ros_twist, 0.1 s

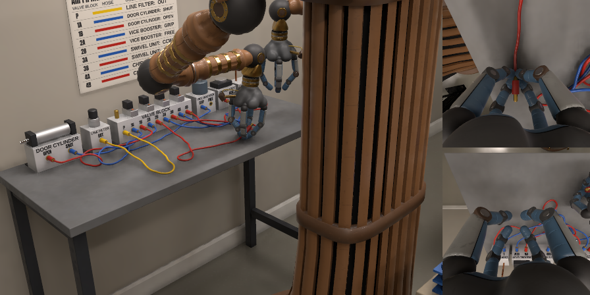R 532 -382 138, 5 0 -100, 70 71 3, 33, tips 0 -26 179, 27 0 179, 0 27 179, -27 0 179. L 486 -157 20, 3 15 -99, 85 52 11, 0, tips 0 9 176, 11 -3 177, -2 -10 175, -11 1 174. Base. Camera -836 1109 766, 69 -60 -40, -67 -74 -4

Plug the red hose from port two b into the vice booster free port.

right_twist: {linear: {x: 0.000, y: 0.000, z: 0.000}, angular: {x: 0.00, y: 0.00, z: 0.00}}
right_gripper: {position: 0.033}
right_thumb: {thumb_x: 0.000, thumb_y: 0.000, thumb_z: 0.000}
right_index: {index_x: 0.000, index_y: 0.000, index_z: 0.000}
right_middle: {middle_x: 0.000, middle_y: 0.000, middle_z: 0.000}
right_ring: {ring_x: 0.000, ring_y: 0.000, ring_z: 0.000}
left_twist: {linear: {x: 0.000, y: 0.000, z: 0.000}, angular: {x: -0.22, y: 0.07, z: 0.00}}
left_gripper: {position: 0.035}
left_thumb: {thumb_x: 0.000, thumb_y: 0.069, thumb_z: 0.016}
left_index: {index_x: 0.088, index_y: 0.001, index_z: 0.026}
left_middle: {middle_x: 0.003, middle_y: -0.082, middle_z: 0.025}
left_ring: {ring_x: -0.083, ring_y: -0.007, ring_z: 0.027}
cmd_vel: {linear: {x: 0.000, y: 0.000}, angular: {z: 0.00}}
